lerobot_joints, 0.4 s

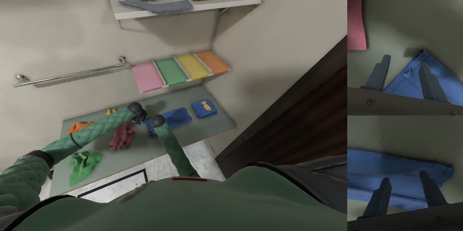R joints -3 -5 -27 113 -12 -96 -15, 568 34 820, 29 3 -96, -60 78 -15, 46. L joints 36 41 -65 108 39 -83 -78, 665 167 815, 19 1 -98, 66 -74 12, 46. Torso joints 854. Base. Head -9 54. Camera 132 -7 1603, 57 -9 -82, -15 -99 0
{"right_j1.pos": -3.3, "right_j2.pos": -5.1, "right_j3.pos": -27.3, "right_j4.pos": 113.2, "right_j5.pos": -11.7, "right_j6.pos": -96.1, "right_j7.pos": -15.4, "right_grip.pos": 42, "left_j1.pos": 35.9, "left_j2.pos": 40.9, "left_j3.pos": -64.8, "left_j4.pos": 107.8, "left_j5.pos": 39.3, "left_j6.pos": -83.2, "left_j7.pos": -78.5, "left_grip.pos": 42, "t1.pos": 853.9, "forward.pos": 0.0, "left.pos": 0.0, "turn_left.pos": 0.0, "pan.pos": -8.6, "tilt.pos": 54.4}

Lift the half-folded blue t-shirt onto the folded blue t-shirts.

{"right_j1.pos": -1.4, "right_j2.pos": -6.4, "right_j3.pos": -31.2, "right_j4.pos": 109.3, "right_j5.pos": -14.4, "right_j6.pos": -97.8, "right_j7.pos": 1.0, "right_grip.pos": 42, "left_j1.pos": 38.6, "left_j2.pos": 40.3, "left_j3.pos": -67.6, "left_j4.pos": 105.1, "left_j5.pos": 43.3, "left_j6.pos": -80.1, "left_j7.pos": -92.7, "left_grip.pos": 42, "t1.pos": 854.3, "forward.pos": 0.1, "left.pos": -0.2, "turn_left.pos": 0.0, "pan.pos": -8.7, "tilt.pos": 54.3}
